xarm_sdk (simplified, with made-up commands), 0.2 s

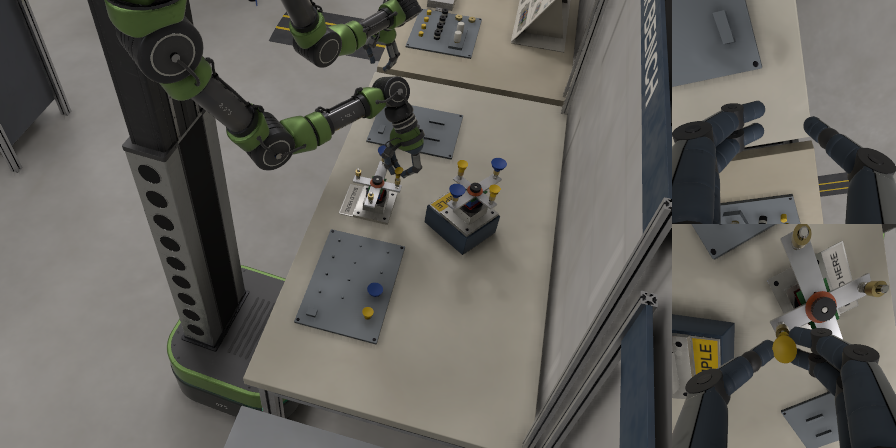R 444 182 158, -8 -2 -100, -96 28 7, 10, tips 0 -15 144, 12 13 145, -12 11 146. L 233 668 121, -1 0 -100, -98 22 1, 36, tips 0 27 145, 12 -26 147, -12 -26 146. Base. Camera 709 -1020 1374, -22 61 -76, 94 35 1
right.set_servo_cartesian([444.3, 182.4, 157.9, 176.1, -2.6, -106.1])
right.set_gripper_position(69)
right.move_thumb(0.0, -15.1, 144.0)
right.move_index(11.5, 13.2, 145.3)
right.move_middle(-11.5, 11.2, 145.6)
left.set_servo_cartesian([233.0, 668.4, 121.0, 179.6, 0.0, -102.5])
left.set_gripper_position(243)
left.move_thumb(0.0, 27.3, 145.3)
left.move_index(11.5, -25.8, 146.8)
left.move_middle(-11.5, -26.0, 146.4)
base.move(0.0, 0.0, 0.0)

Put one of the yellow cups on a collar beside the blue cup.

right.set_servo_cartesian([443.9, 181.8, 158.0, 177.8, -1.2, -106.2])
right.set_gripper_position(0)
right.move_thumb(0.0, -1.7, 138.9)
right.move_index(11.5, 1.2, 140.6)
right.move_middle(-11.5, -1.0, 140.6)
left.set_servo_cartesian([233.0, 668.5, 120.9, 179.6, 0.0, -102.5])
left.set_gripper_position(241)
left.move_thumb(0.0, 27.2, 145.3)
left.move_index(11.5, -25.9, 146.7)
left.move_middle(-11.5, -26.1, 146.4)
base.move(0.1, -0.1, 0.0)
